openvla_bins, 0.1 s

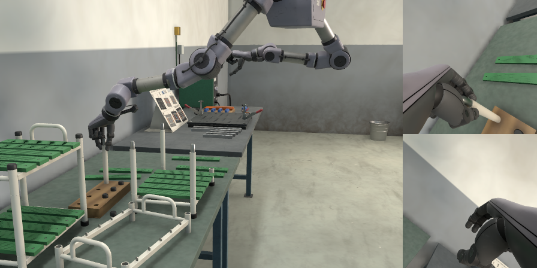R 124 -315 2043, -61 72 33, -77 -63 -3, 43, tips 15 18 124, 23 76 125, 5 76 125, -11 40 66, -27 38 59. L -360 46 1561, -3 97 22, 75 17 -64, 12, tips 14 -32 124, 21 -58 126, 5 -58 125, -11 -41 63, -27 -38 57. Base. Camera 556, 0 -98 -21

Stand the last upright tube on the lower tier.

128 128 128 128 128 128 115 128 128 128 128 128 128 128 128 128 128 128 128 128 128 128 128 120 126 128 128 128 0 128 128 128 128 128 128 128 129 128 128 128 128 128 128 127 128 128 128
